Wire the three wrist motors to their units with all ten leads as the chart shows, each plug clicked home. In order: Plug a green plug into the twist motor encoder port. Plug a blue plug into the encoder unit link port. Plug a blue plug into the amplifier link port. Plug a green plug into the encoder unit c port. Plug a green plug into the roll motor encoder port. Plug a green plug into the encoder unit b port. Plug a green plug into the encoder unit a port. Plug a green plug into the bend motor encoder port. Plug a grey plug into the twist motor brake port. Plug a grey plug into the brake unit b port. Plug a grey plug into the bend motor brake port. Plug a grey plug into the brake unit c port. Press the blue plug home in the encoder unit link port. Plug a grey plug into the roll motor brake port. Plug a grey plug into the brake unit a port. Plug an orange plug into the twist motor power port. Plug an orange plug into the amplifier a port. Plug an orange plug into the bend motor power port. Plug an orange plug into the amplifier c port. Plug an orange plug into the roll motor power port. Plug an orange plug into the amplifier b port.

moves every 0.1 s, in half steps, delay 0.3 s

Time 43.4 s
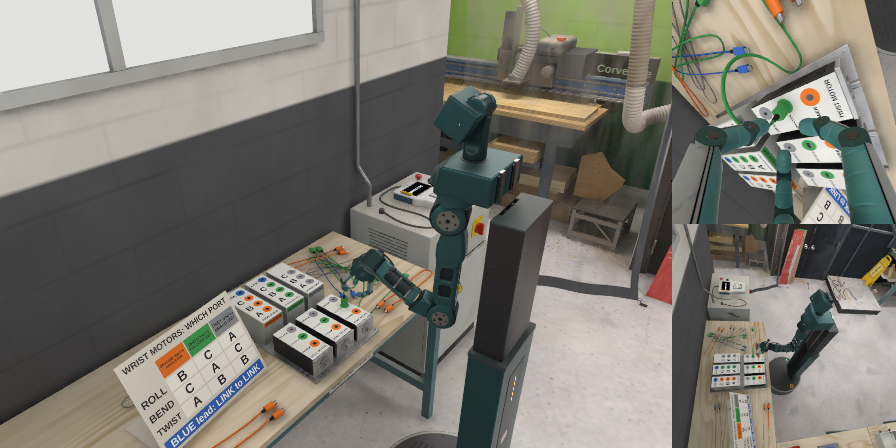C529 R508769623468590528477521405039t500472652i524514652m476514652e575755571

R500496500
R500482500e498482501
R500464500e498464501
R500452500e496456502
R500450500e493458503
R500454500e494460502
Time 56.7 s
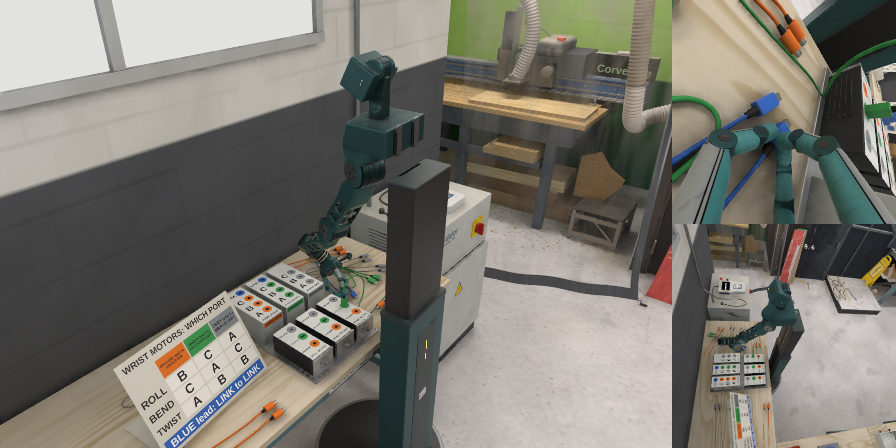C529 R497809671542557429440460431007t500483651i498499647m486508652e490726656

R500478500t500516492i495497496m520486487
R500476500t500515492i496497497m519487488
R500474500m519486488
R500474500500500500500i496497497m519486487
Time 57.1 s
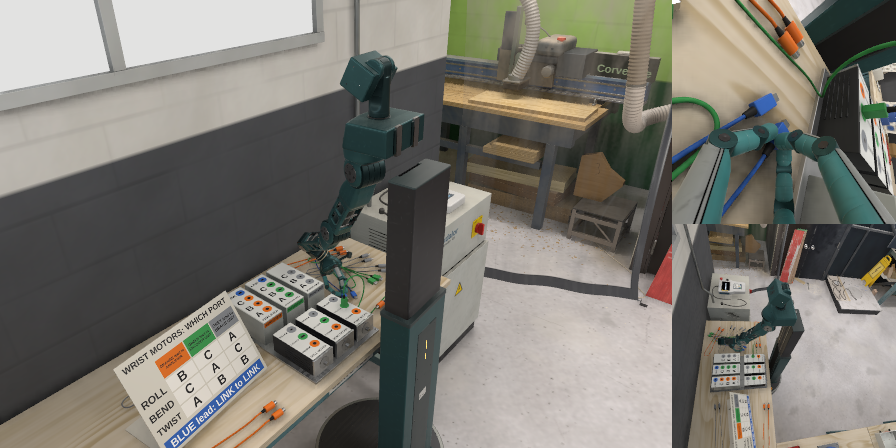C529 R497807671542558430440460431007t500483651i497498646m486508652e492728654

R492476506505500502500m519486487
R481480512510496504500m519486487
R468476522518494506500i497498498m519485487
R460468529523492508500i497498498m519485487
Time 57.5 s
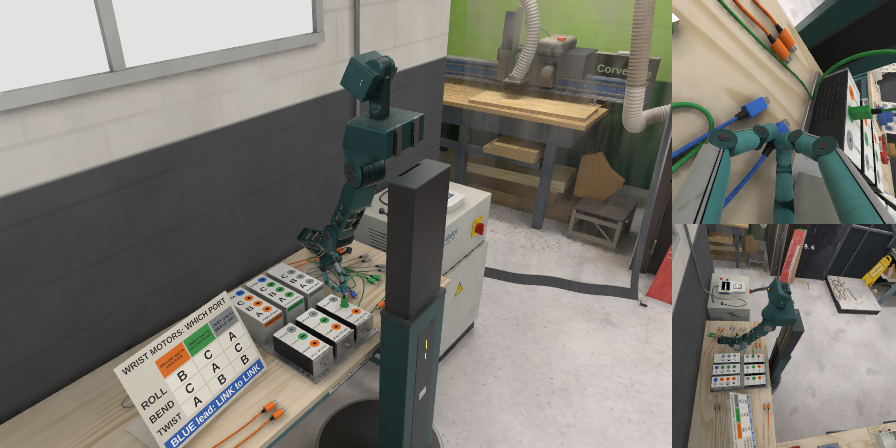C529 R497801671541558430440460431007t500483651i498499646m486508652e494731650

R457464531526492511500m519485487
R458464528527492513500t499516492m518485487
R457462522527492513500t499518491i495496497m521483485
R456460520525492513500t499516492i497498499m518484487
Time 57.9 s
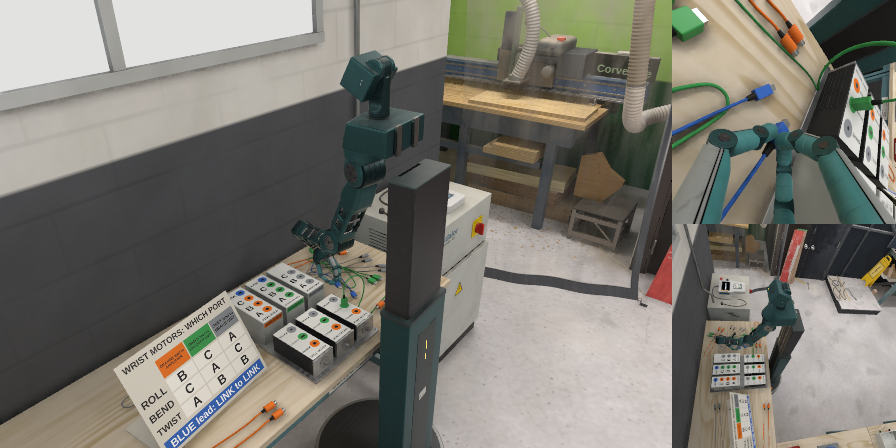C529 R489796676541570441445467423007t500483651i498499647m486508652e495732646

R458460518525492513500t499516492i498498499m518484487
R459462517525494513500t499516492m518484487
R458462513526494515500t499516491m518483486
R456462509526492515500t499516491m518483486
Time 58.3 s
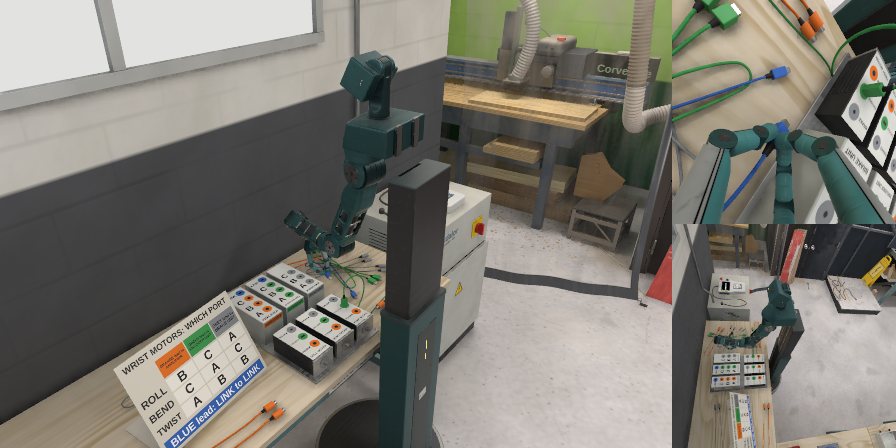C529 R480788682536584459453478414007t500483652i498499647m486508652e495734642

R453464502526492515500t499516492i498499499m518483487
R448464495526494515500t499516491i499499499m518483486
R445464488525494518500t499516491i499499499m518483486
R446466484525494518500t499517491m518483486
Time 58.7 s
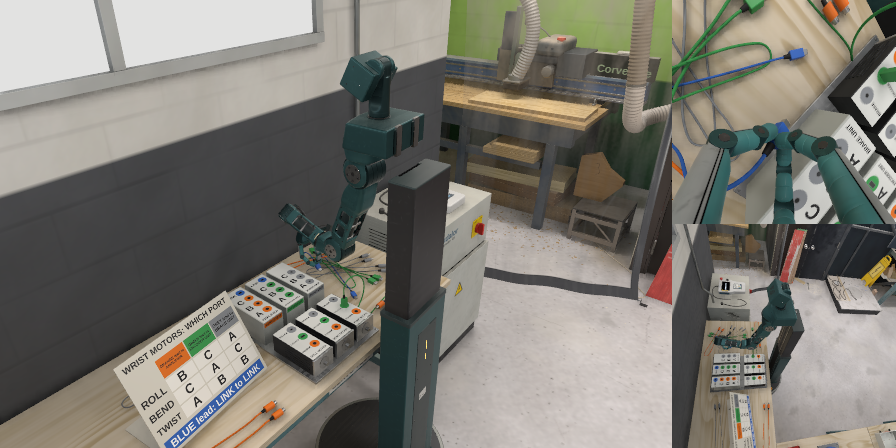C529 R471780685528593478460491409007t500483651i498499647m486508652e495735638

R445468482523494519500t499517491i499499500m518483486
R446472479521492519500t499517491i499499500m518482486
R446480475522492521500t499517491i500499500m518482486
R445486471520492522500t499517491m519482486
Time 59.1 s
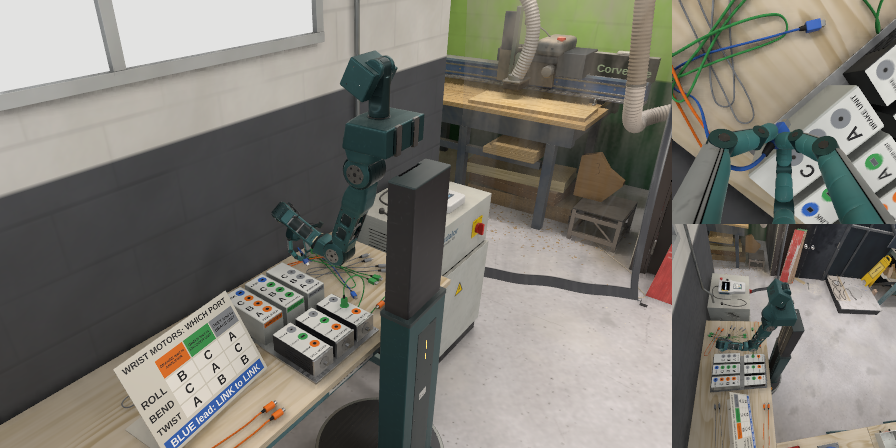C529 R459773682516599497464503407007t500483651i498499647m486508652e495736633

R443488467518492523500t499517491m519482486
R444490465518492523500t499517491m519482486
R446494464516490524500t499517491m519482486
R448498463516490524500t499517491i500500501m519482486
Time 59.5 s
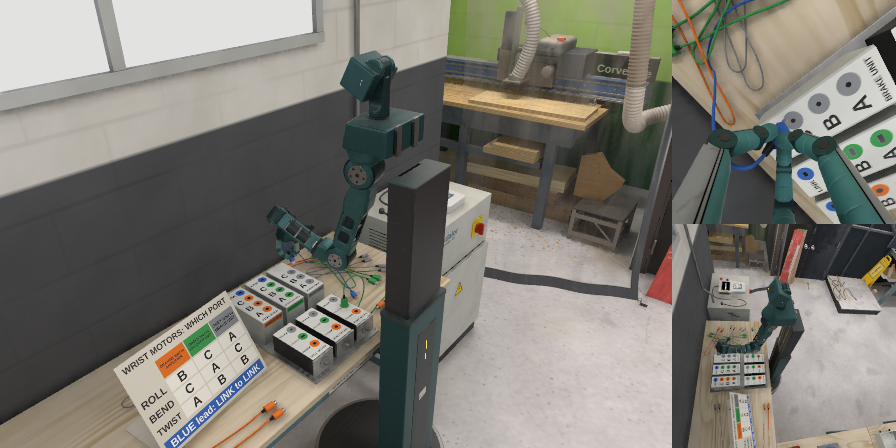C529 R446768677500599513468512406007t500483651i498499647m486508652e496737628

R449504461514488524500t499517491m519482486
R449508461514488524500t499517490m519481485
R451514460512488523500t499518490i499499499m519481485
R452518463509488522500t499518490m519481484
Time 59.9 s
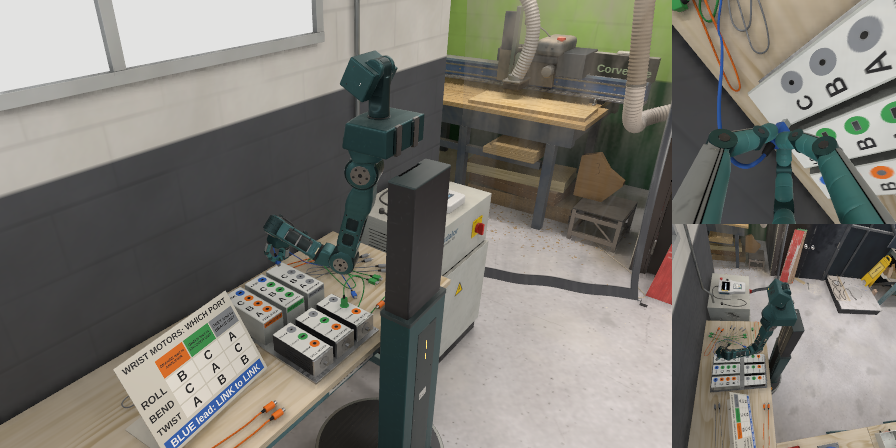C529 R435767670483595525472519406006t500483651i499499648m486508652e499738623

R464518471506490515500t499518490i498498499m520481484
R479512481504494509500t499520489i497498498m521480483
R492506490t499520488i496497497m522480482
R497502497499498503500t499520489m522479482
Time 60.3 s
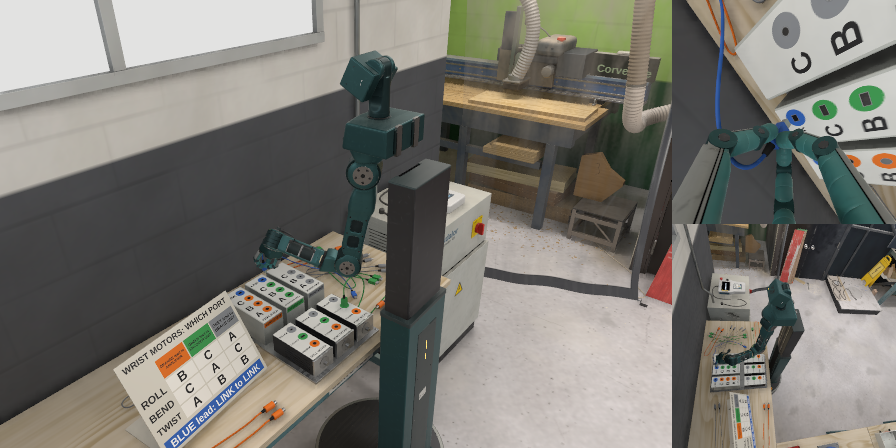C529 R424770662465589530477523405006t500483651i499499648m486508652e503739620

R500500500t499520489i496497497m522479482
Rt499519489m522479482
Rt499519489i496497497m521479482
Rt499520489i496497497m521479482
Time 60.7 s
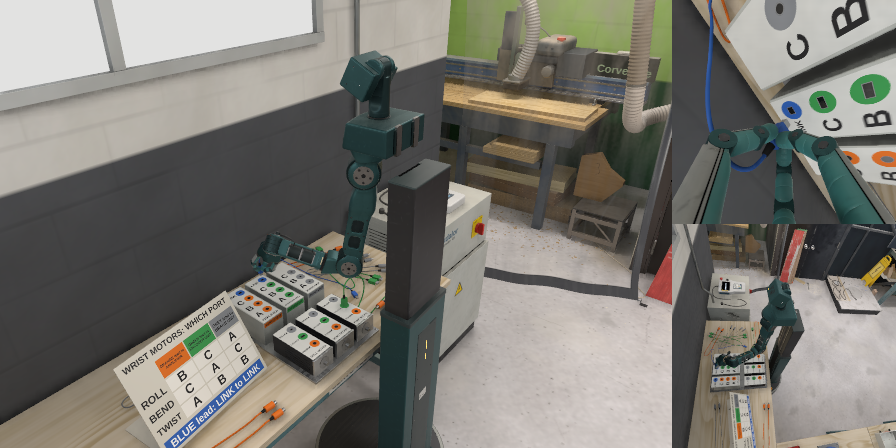C529 R422772660462588530478523405006t500483651i499499648m486508652e504739619

Rt499520489i497497498m522479482
Rt499520489m522479482
Rt499520489m521479482
R500502500t499520489m521479482
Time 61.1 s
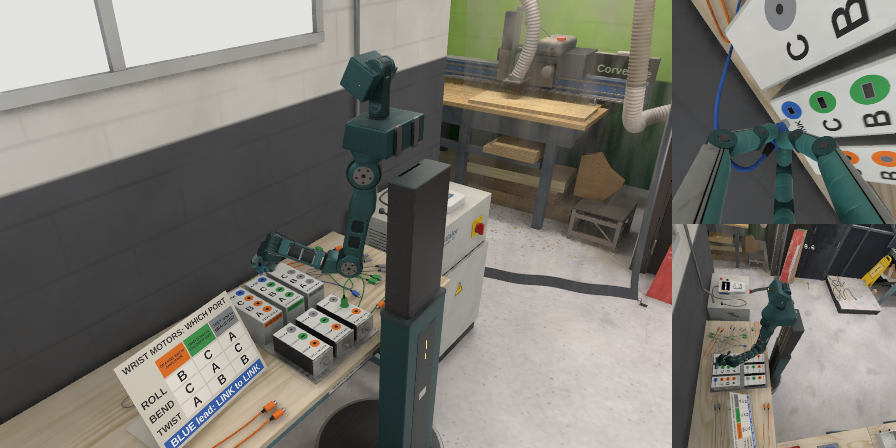C529 R422772660462588530478523405006t500483651i499499648m486508652e504739619

R499506503503502501500t499520489i497498498m521479482
R501508502t499520489m522479482
R501510502503502501500t499520489m521479482
R501510502t499520489m521479482
R501510502502502504500t499520489i498498498m521479482
R500510500t499520489i498498498m521479482
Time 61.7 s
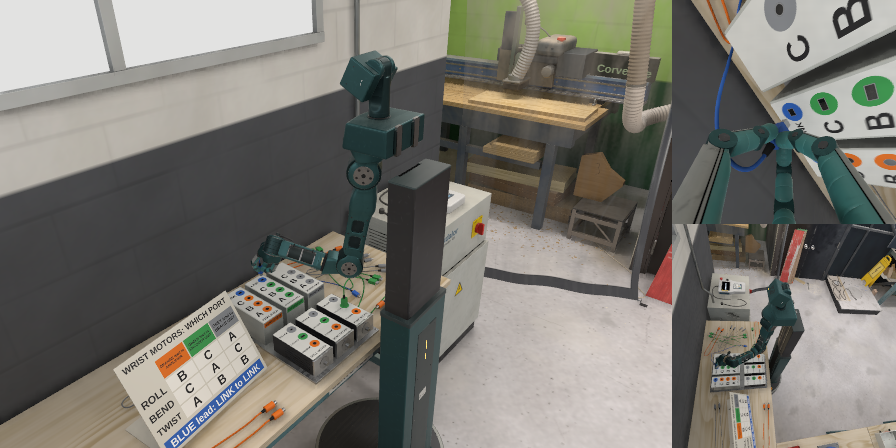C529 R422773660462587531477524406006t500483651i499499648m486508652e504739619

R500510500503502501500t499520489m521478482
R500510500503502501500t499520489m521478482
R501510502502502504500t498520489i497498498m521478482
R501508502t498520489m522478482
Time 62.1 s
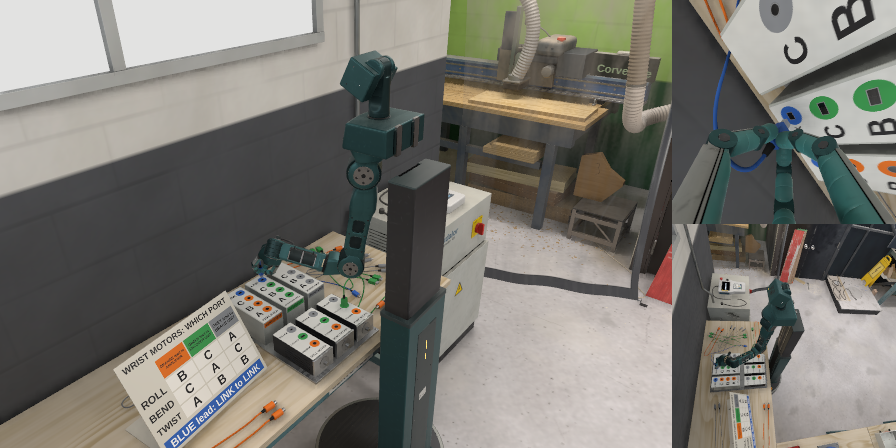C529 R422775661461586532476524406006t500483651i499499648m486508652e505739619

R500506500t498521488i496497498m522478481
Rt498521488i496497497m523477480
R499502498t498522488i496497497m523477480
R500502500t498522487m523477479
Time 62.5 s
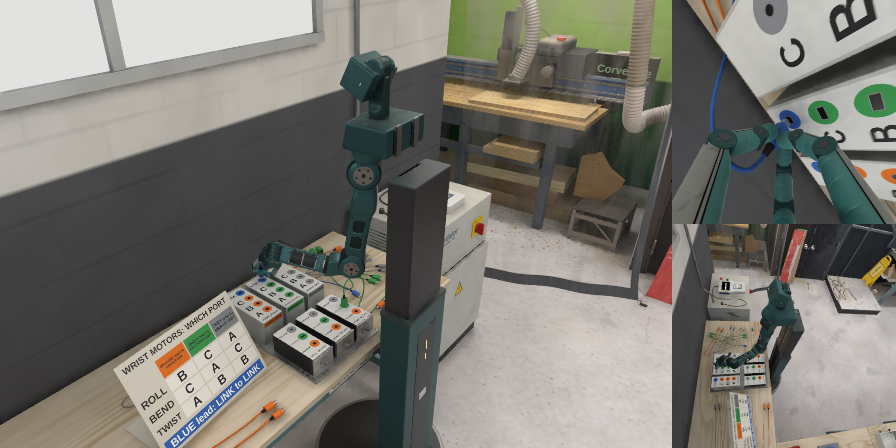C529 R422777661460585534474525407006t500483651i499499648m486508652e506739619

R500504500t498522488i496497497m523477480
R502504499t498522487i496497497m523477479
R502504499t498522487m523477479
R501504502t498522487i496497497m523477479
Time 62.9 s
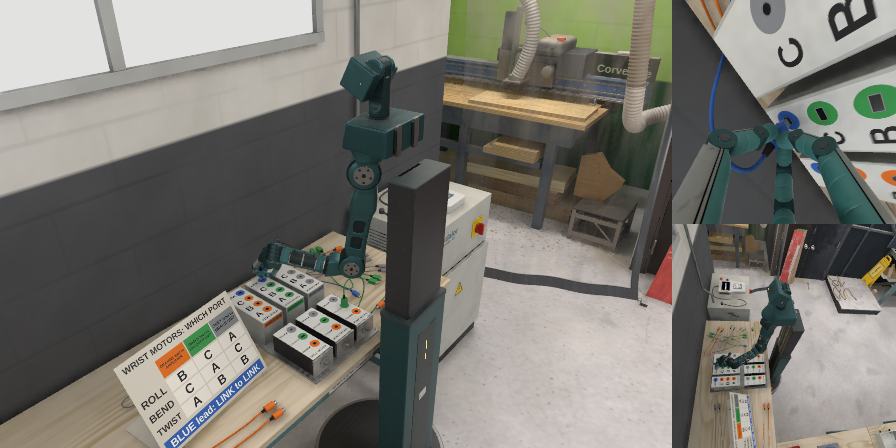C529 R422777661460585534474525407006t500483651i499499648m486508652e506739619

R501506502t498522487i497497497m523477479
Rt498522487m523477479
R498500501500500500500t498522487m523476480
R499500503t498522487i497498498m523476480
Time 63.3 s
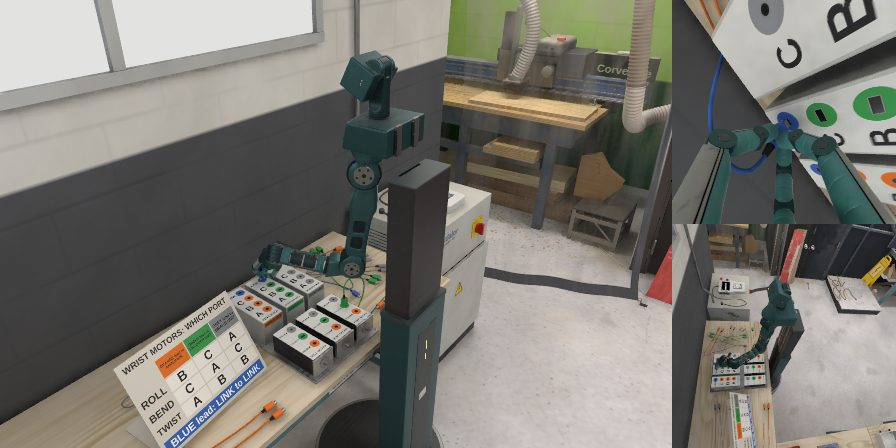C529 R422778661460585534474525407006t500483651i498499648m486508652e506740619

Rt498522487m523476479
Rt498522487m523476479
Rt498522487m523476479
Rt498522487m523476479
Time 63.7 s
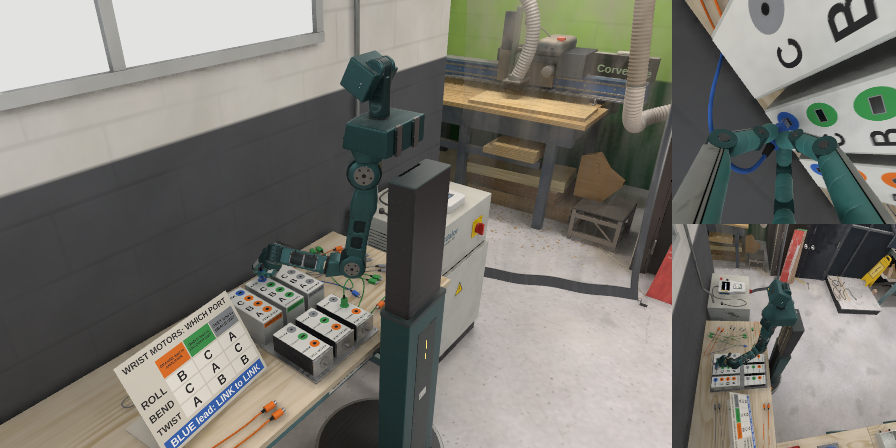C529 R422778661459585534474525407006t500483651i499499647m486508651e506740619

Rt498522487m523476479
R502500499498502496500t498522487i498498499m523476480
R501498497500502494500t498522487m523476480
R500496496500502494500t498522487m523476479
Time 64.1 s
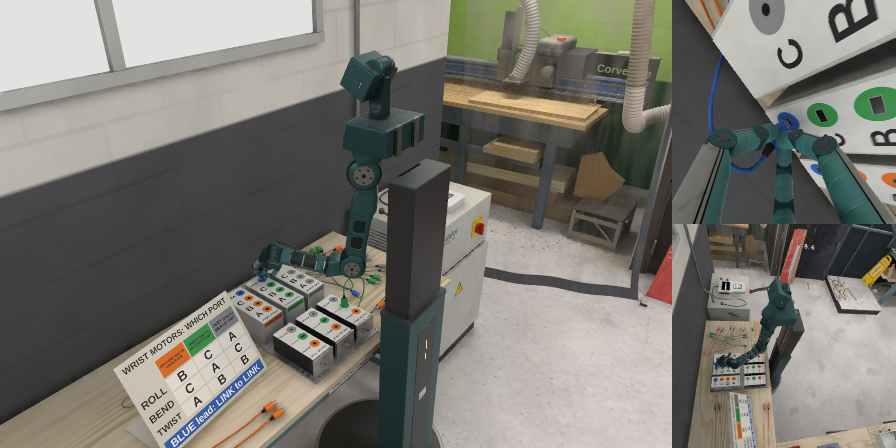C529 R422778661459585534474525407006t500483651i499499647m486508651e506740619

Rt498522487m523476479
Rt498522487m523476479
Rt498522487m523476479
Rt498522487m523476479
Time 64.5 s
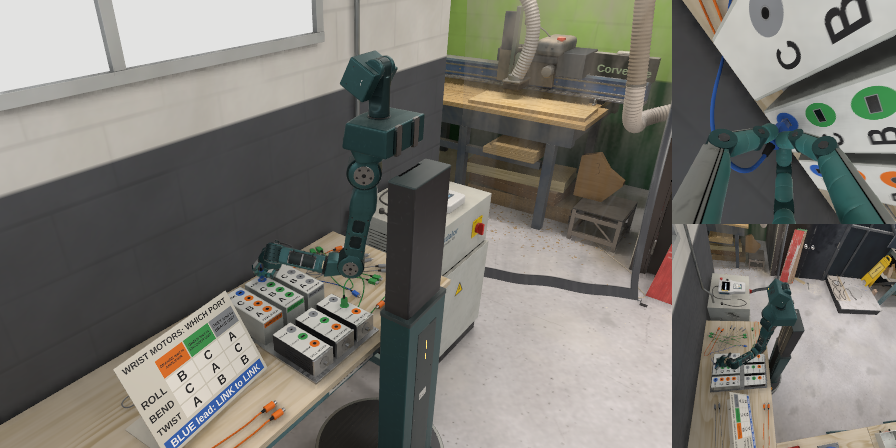C529 R422778660463586534474526407006t500483651i499499648m486508652e505739619

R499500503t498522487m523476479
R497500503t498522487m523476479
Rt498522487m523476479
R498502501t498522487m523476479
Rt498522487m523476479
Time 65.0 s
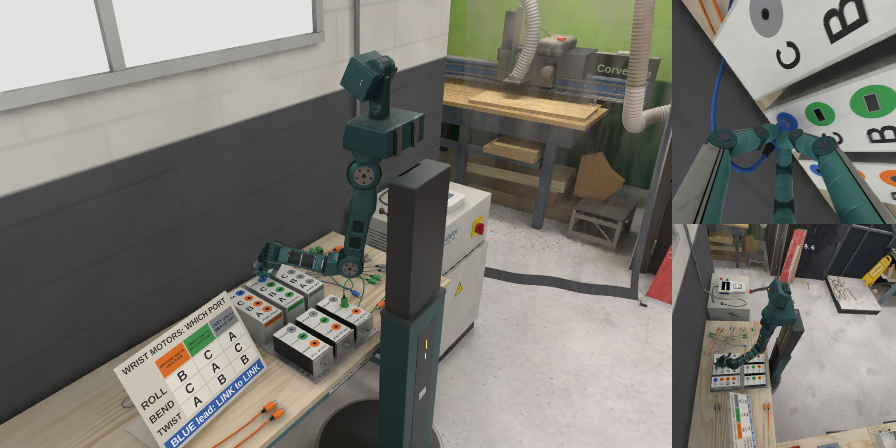C529 R422777660463586534474526407006t500483651i499499648m486508652e505739619

R498504501t498522487m523476479
R500504500t498522487m523476479
R500504500t498522487m523476479
R500504500t498522487m523476479
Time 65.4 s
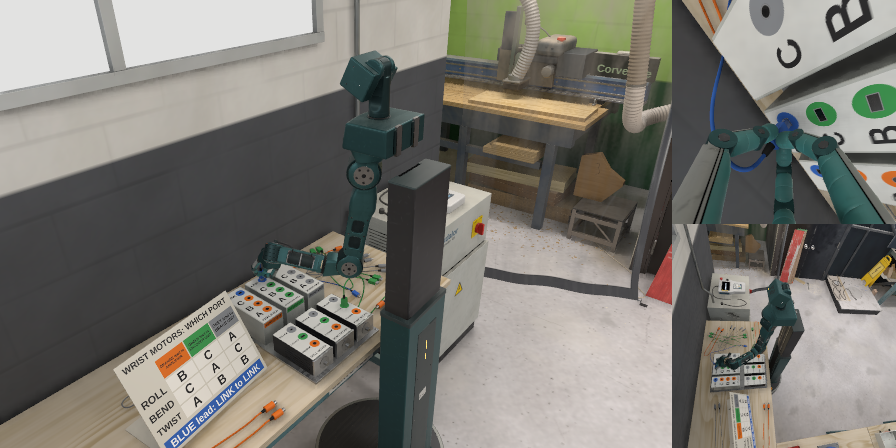C529 R422778661463586534474525407006t500483651i499499648m486508652e504739619

R498506501t498522487m523476479
Rt498522487m523476479
R501506502t498522487m523476479
R500500500t498522487m523476479
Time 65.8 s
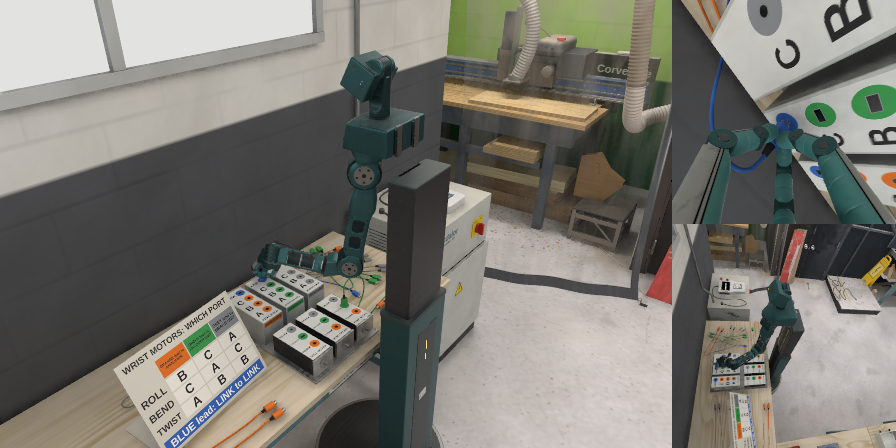C529 R422778660463586534474525407006t500483651i499499648m486508652e504739619

R498500501t498522487m523476479
Rt498522487m523476479
Rt498522487m523476479
Rt498522487m523476479
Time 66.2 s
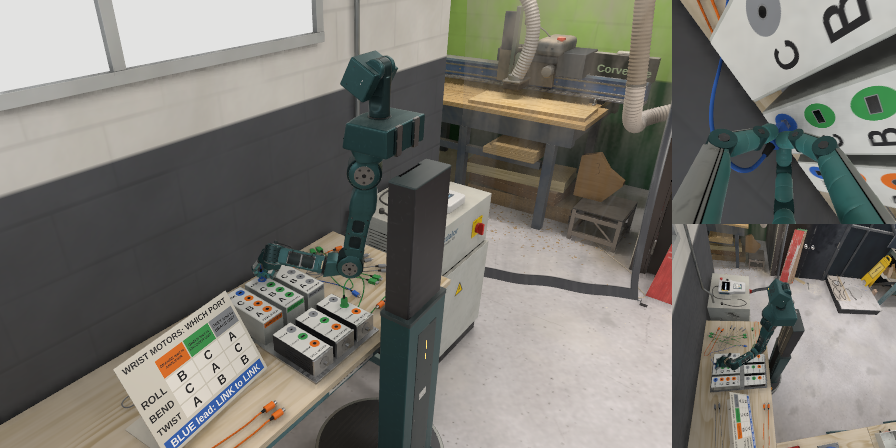C529 R422779660463586534474525407006t500483651i499499648m486508652e504739619

Rt498522487m523476479
Rt498522487m523476479
R501502502t498522487m523476479
R500504500t498522487m523476479
R500506500t498522487m523476479
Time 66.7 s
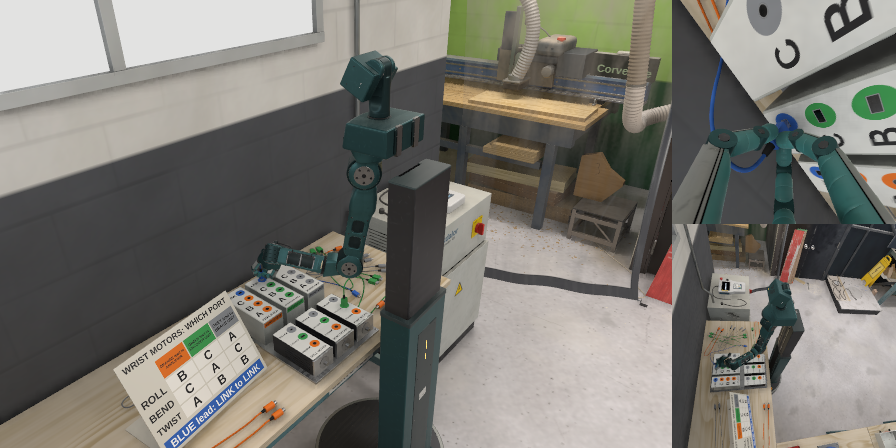C529 R422779660463586534474525407006t500483651i499499648m486508652e504739619

Rt498522487m523476479
R500506500t498522487m523476479
R500508500t498522487m523476479
R498510501t498522487m523476479
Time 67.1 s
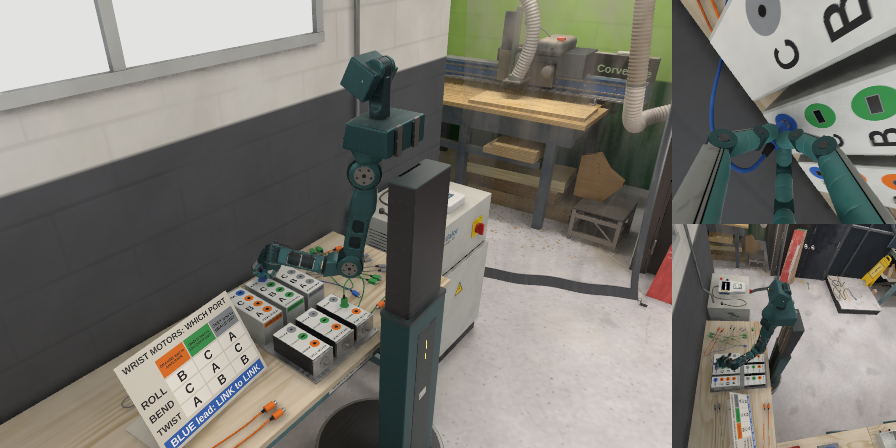C529 R422779660463586534474526407006t500483651i499499648m486508652e504739619

Rt498522487m523476480
R498510501t498522487m523476480
R499512503t498522487m523476480
Rt498522487m523476480
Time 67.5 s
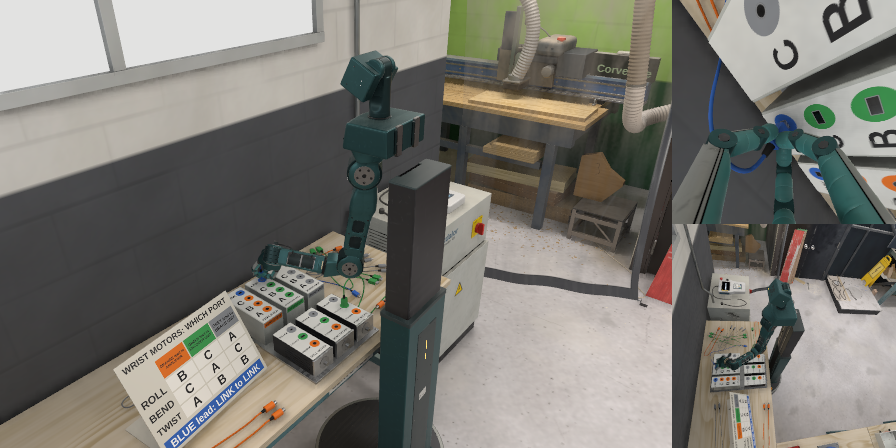C529 R422779660463586534474526407006t500483651i499499648m486508651e504739619

R499512503t498522487m523476480
R499514503t498522487m523476480
R499516503t498522487m523476479
R499516503t498522487m523476479
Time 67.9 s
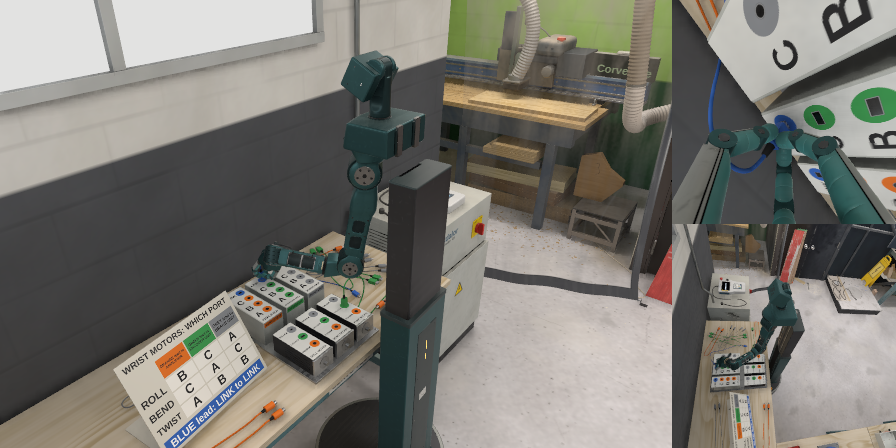C529 R422779660462586534474526407006t500483651i499499648m486508652e504739619

R499516503t498522487m523476480
Rt498522487m523476480
R499512503t498522487m523476480
Rt498522487m523476480
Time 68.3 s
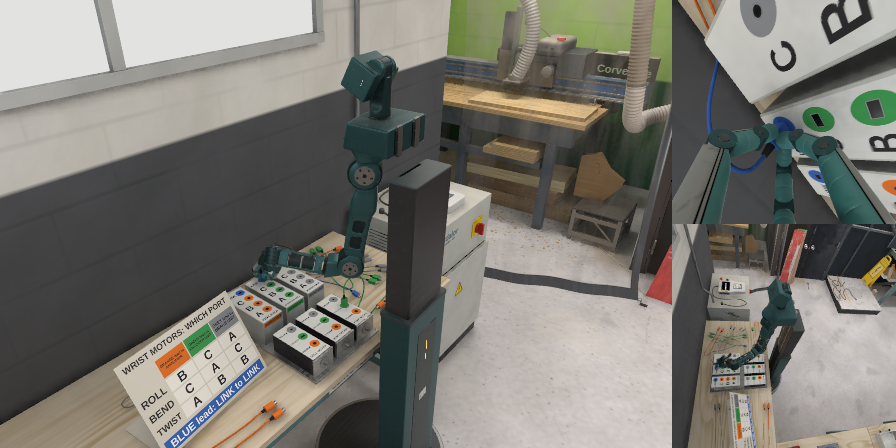C529 R422780660462586534474526407006t500484651i499499648m486508651e504739619

Rt498522487m523476480
Rt498522487m523476480
Rt498522487m523476480
Rt498522487m523476480
R499508503t498522487m523476480
Rt498522487m523476480
R499506503t498522487m523476480
R499504503t498522487m523476480
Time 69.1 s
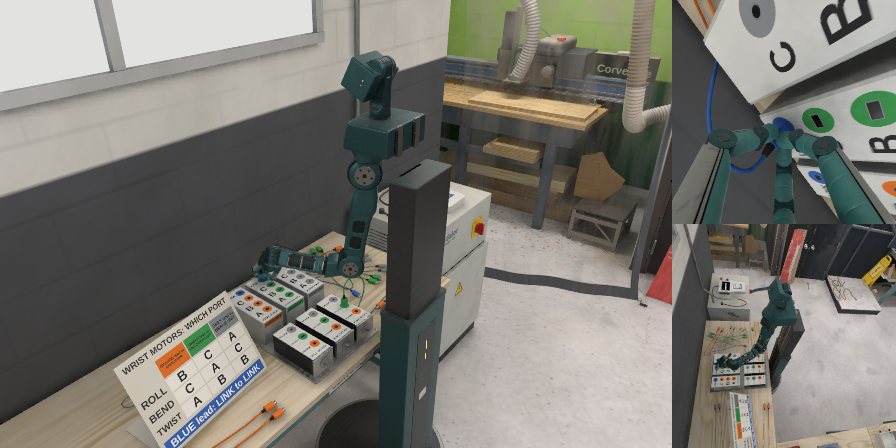C529 R422781660462586534474526407006t500484651i499499648m486508651e505739619

R499502503t498522487m523476480
R499500503t498522487m523476479
R499498503t498522487m523476479
Rt498522487m523476479
R498498501t498522487m523476479
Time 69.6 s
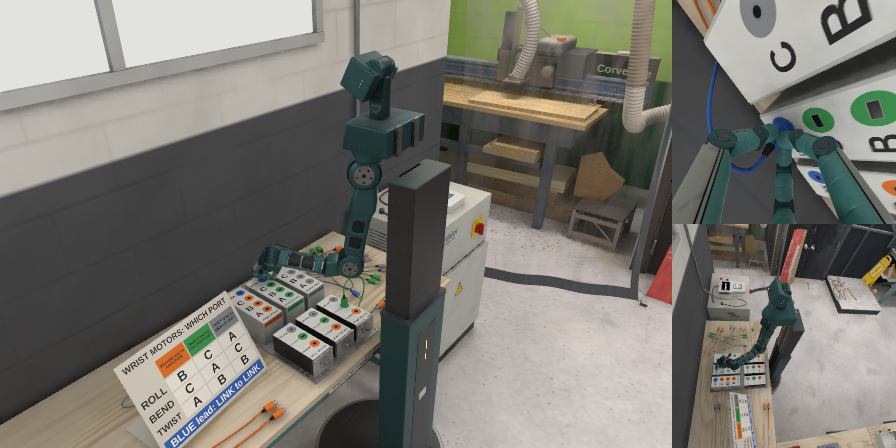C529 R422780660463586534474525407006t500484651i499499648m486508651e505739619

Rt498522487m523476479
Rt498522487m523476479
Rt498522487m523476479
Rt498522487m523476479
Rt498522487m523476479
Rt498522487m523476479
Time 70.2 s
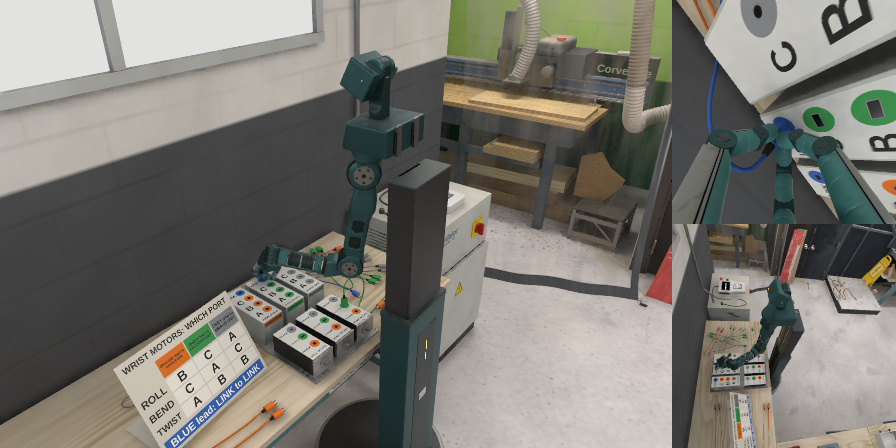C529 R422780660463587534474525407006t500484651i499499648m486508651e504739619

Rt498522487m523476480
R498498501497500499500t499513494i499499499m515488491
R499498503493500494500t500501500i499500500m501498500
R497496503491500489500t500499500i501501500m499500500
R497498503490500487500t500499499i502501500m499501499
R496498502491500489500t500501499i501500500m501499499
R498500501493500494500t500501499i501500500m501500499
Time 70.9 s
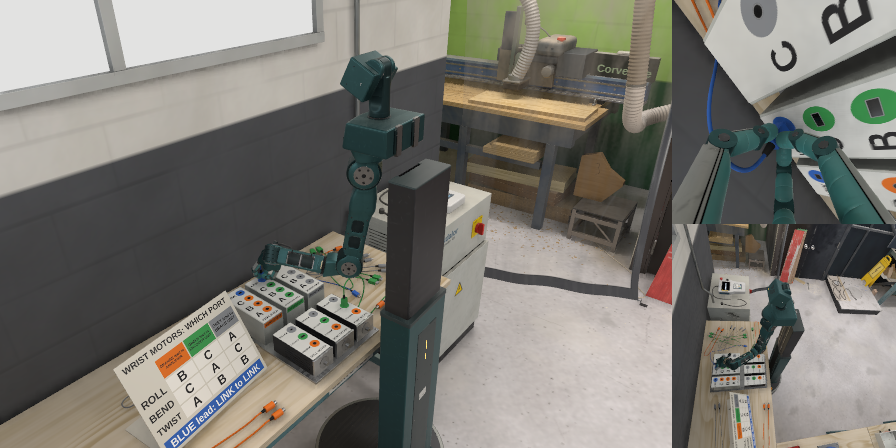C529 R422780661464588532474524406007t500483652i499499648m486508652e503739619

Rt500496500i506503501m496502500
Rt500493500i515509503m495503500
Rt500492501i518510504m494503501
Rt500497501m498501501
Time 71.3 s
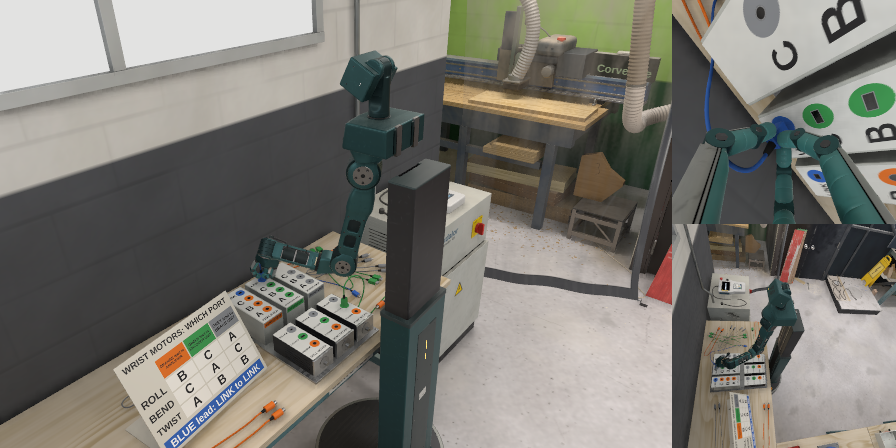C529 R422780661471592526476520405008t500481651i500500648m484509652e499738620

R500496500t500502501m501500501
R502490499t500504501
R502484499t500503500m501499500
R503482497
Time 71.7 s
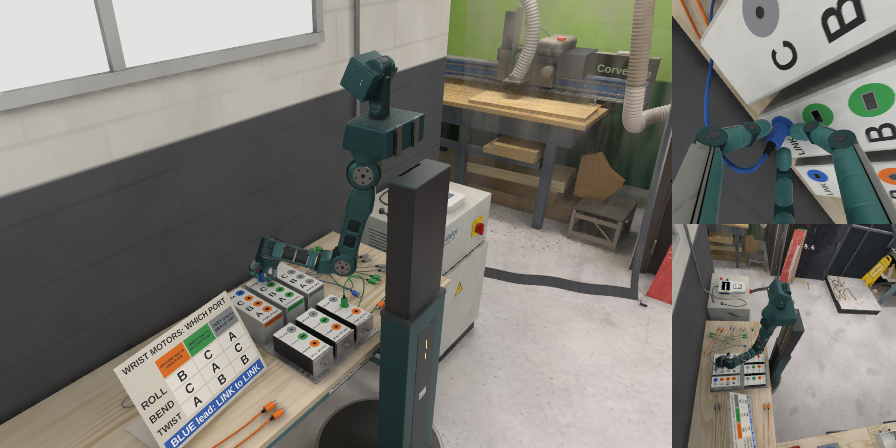C529 R422780661471592526476519405030t500473652i516509652m479512652e499738620

R505478496t500498499i503502500m497502499
R508470492t500497500
R512464488m498501500
R514462488
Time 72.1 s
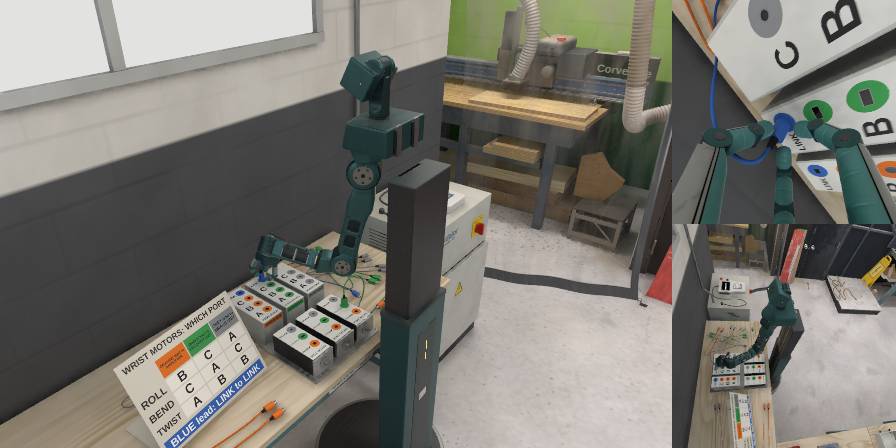C529 R422777660471592526476519405028t500477652i519511652m481511653e499738620

R514460488
R512460488
R511460489
R511460489
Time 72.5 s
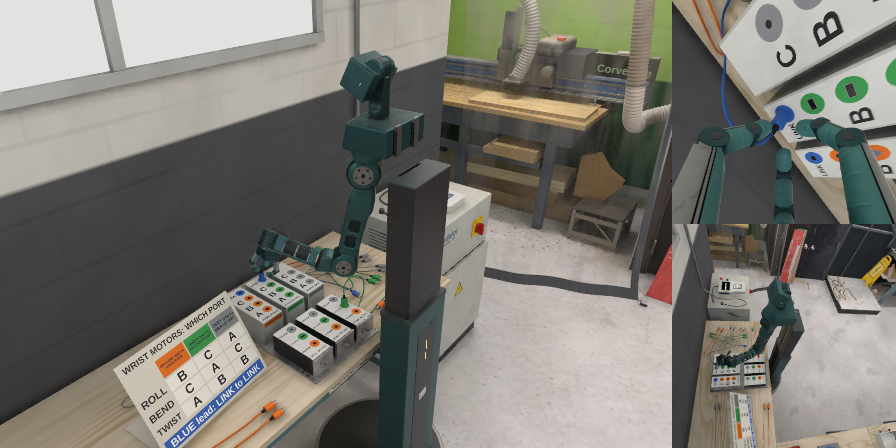C529 R424770658471592526476520405034t500475652i522513652m478513652e500739620

R509466490
hold
R502496499
hold
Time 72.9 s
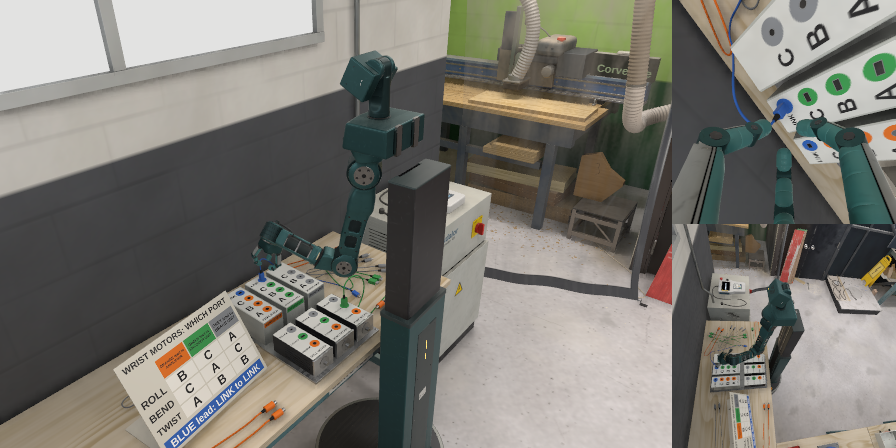C529 R427761656471592526476519405034t500475652i522513652m478513653e500738619

hold
R510506509498502494500
R526510520494502490500
R545518529490504482500
R557522539486508478500
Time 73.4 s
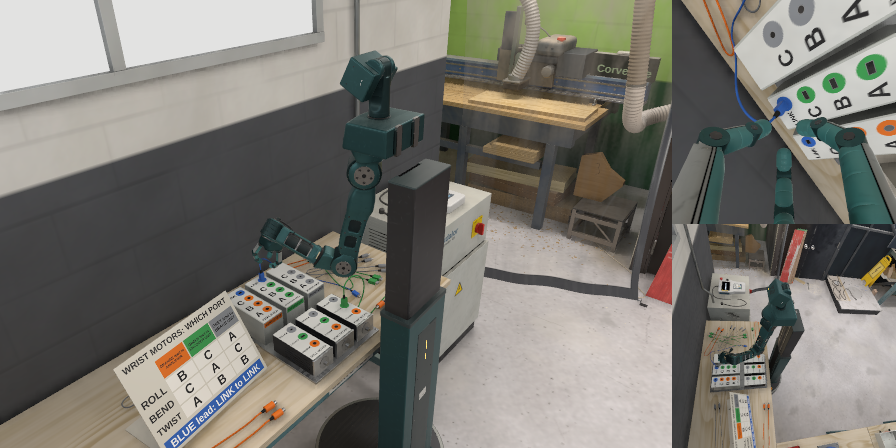C529 R428759655471592526476519405034t500475652i522513652m478513653e499738619

R563524543485508474500
R564524545484508476500
R561524544484508476500
R561524544484508476500
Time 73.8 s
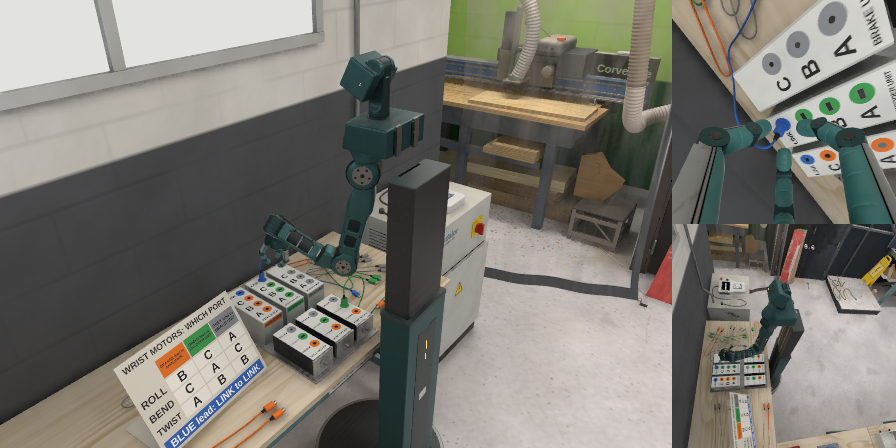C529 R436763661483596521475516405034t500475652i522513652m478513653e500739621

R561522544484508476500
R565522542484508478500
R565524542483508479500
R564526539482508477500
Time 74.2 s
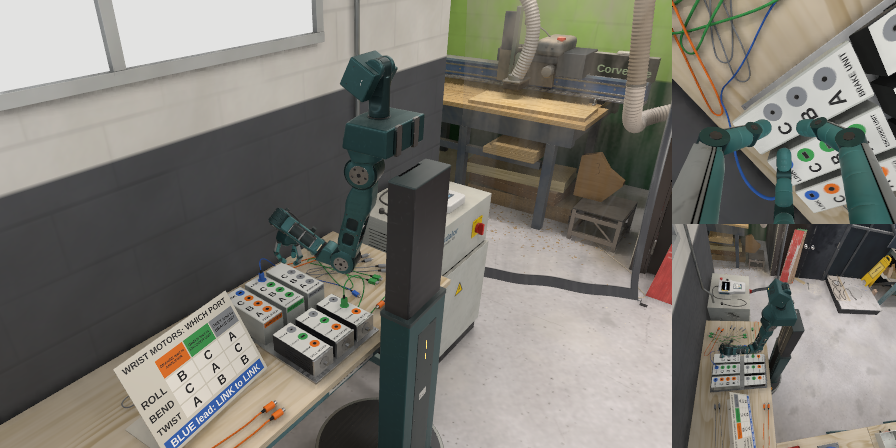C529 R450768670501600509472509404034t500475652i522513652m478513653e500738625

R560528536480508478500
R560530529478506479500
R556532525476506480500
R553534517476506480500
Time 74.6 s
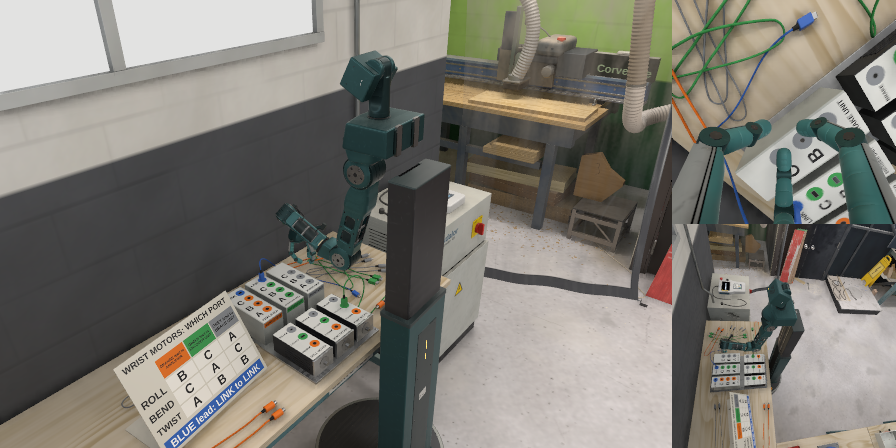C529 R464773678517598495467501406034t500475652i522513652m478513653e500738629

R550536512477504481500
R548538506477502481500
R547540504475502482500
R546542502476502484500
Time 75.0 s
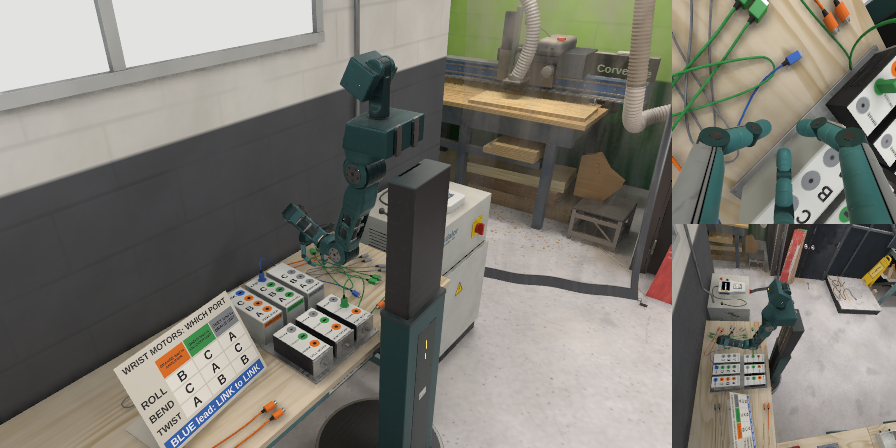C529 R477780683531592477462490408034t500475652i522513652m478513653e498736635

R548542500474502485500
R547542498474502485500
R544540492475500487500
R542538491476500488500
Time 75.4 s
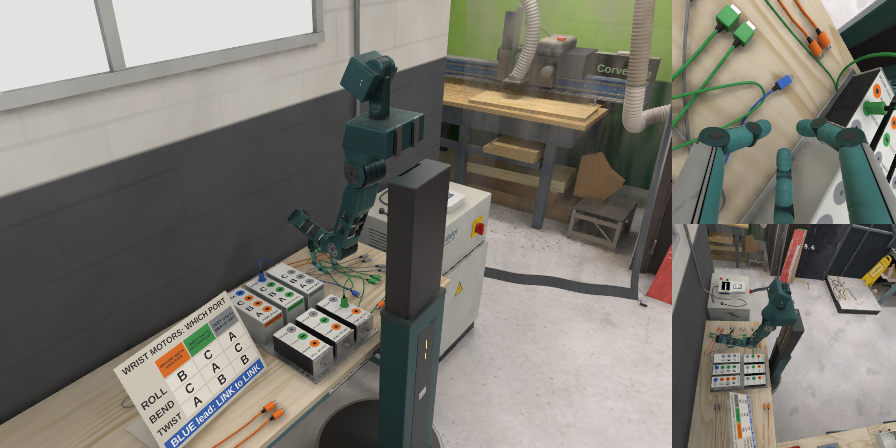C529 R487788684542581460458478412034t500475652i522513652m478513653e497735640

R543536489478500490500
R542534487479500491500
R532524489484500494500
R521514493492500497500
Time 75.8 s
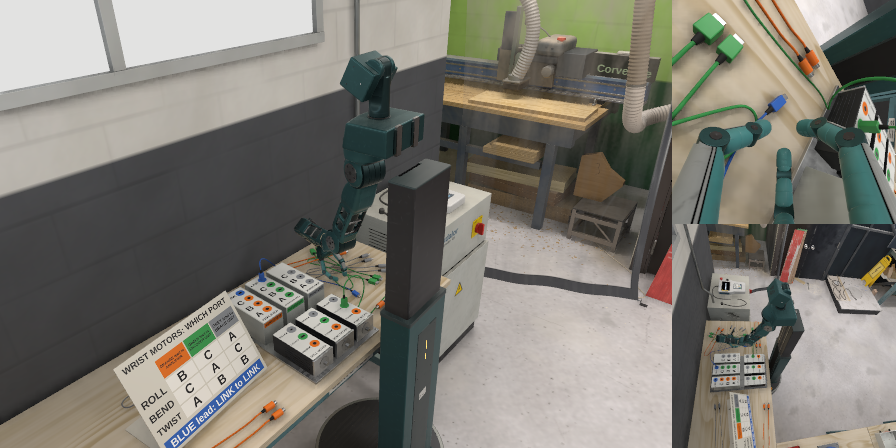C529 R497796682549567445454466418034t500475652i522513652m478513653e496732647

R509506496497500499500
hold
R500500500
hold
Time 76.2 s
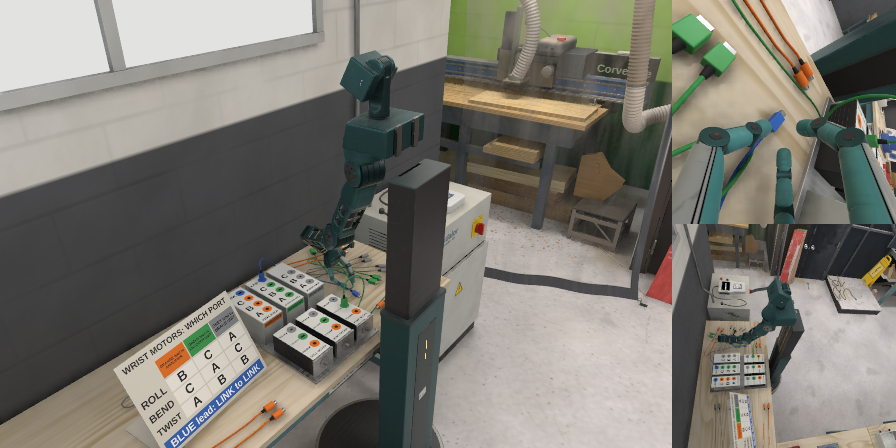C529 R504801680552558437452459422034t500475652i522513652m478513653e496730652

hold
R502504499
R502508499
R502510499
R502510499
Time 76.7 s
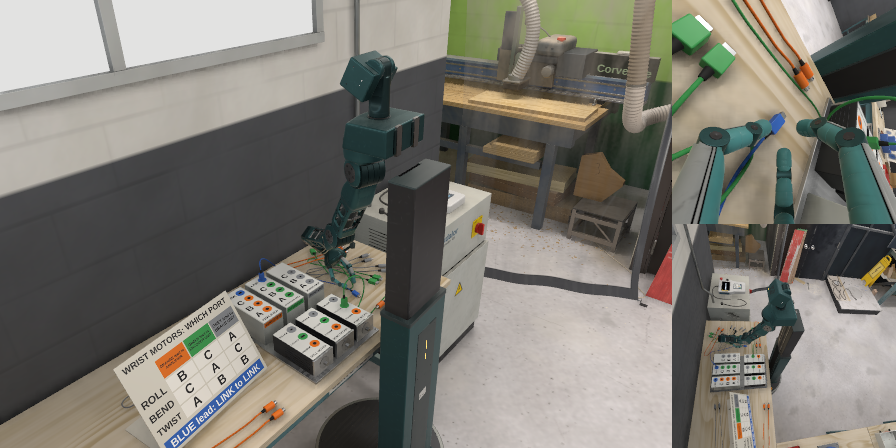C529 R505802680552557437452459423034t500475652i522513652m478513653e496730652

R502510499
R502510499
R502510499
R501508497
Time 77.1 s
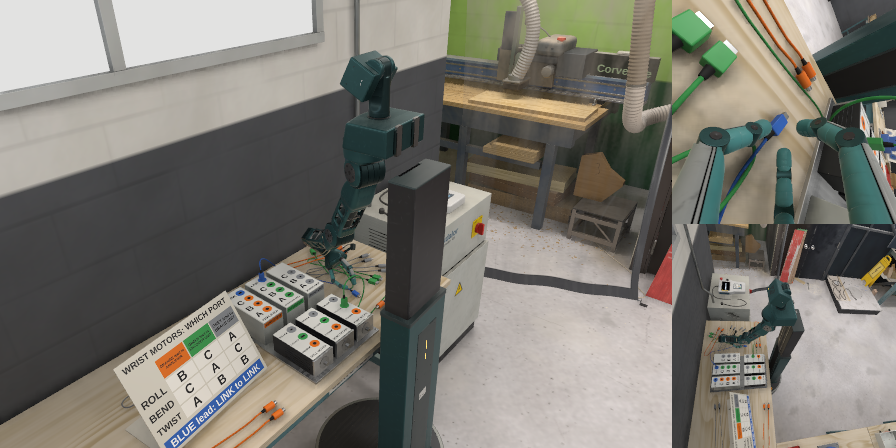C529 R505804679552557437452459423034t500475652i522513652m478513653e495730653

R501508497
R501510497
R503506497
R504502494
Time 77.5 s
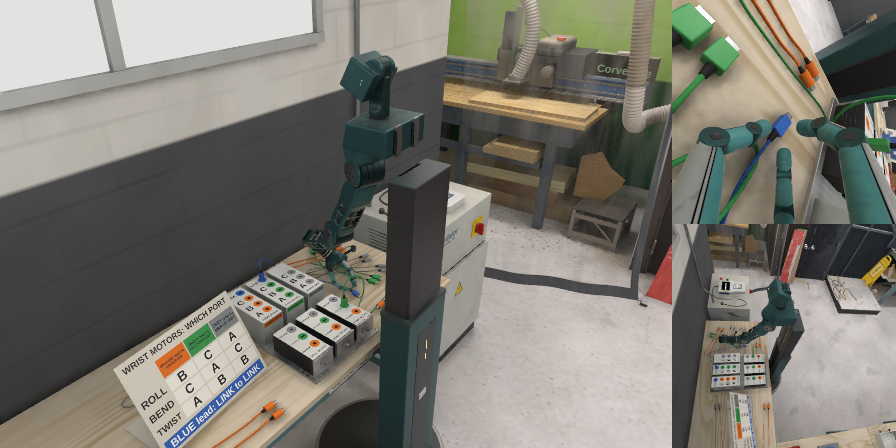C529 R505806679552557437452459423034t500475652i522513652m478513653e495729654

R507502491
R509502490
R508500492
R508500492
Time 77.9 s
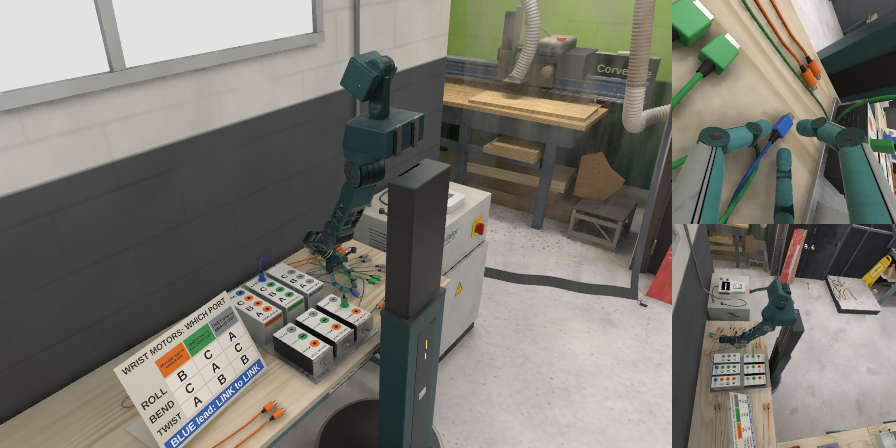C529 R506807678552557437452459423034t500475652i522513652m478513653e495729654

R508500492
R508500492
R508502492
R507502491
